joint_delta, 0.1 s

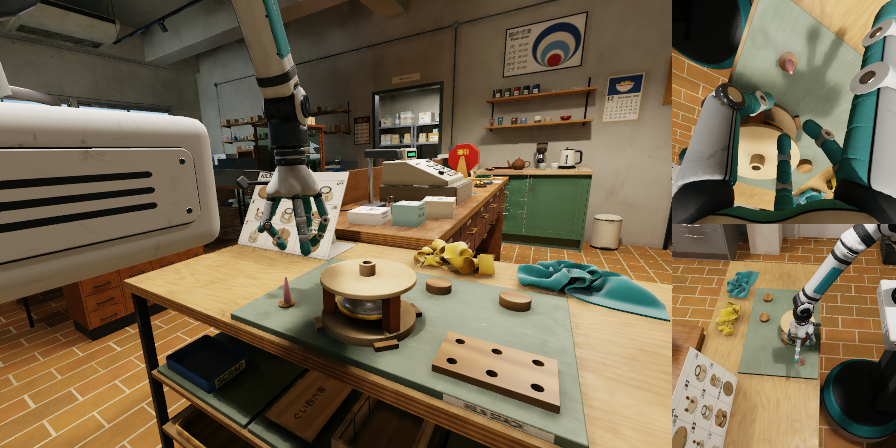R joints -16 30 119 -1 30 41, 496 121 159, 0 -1 -100, 91 -41 1, 46, tips 0 -31 146, 109 -35 133, 18 25 147, -18 25 146, -113 -37 129. Torso joints 849. Base. Camera 40 -279 325, 81 54 -22, 55 -84 -4

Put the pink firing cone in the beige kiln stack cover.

R470530490512478569499t500500500i504499496m500500500r500500500l501500500 B500500500
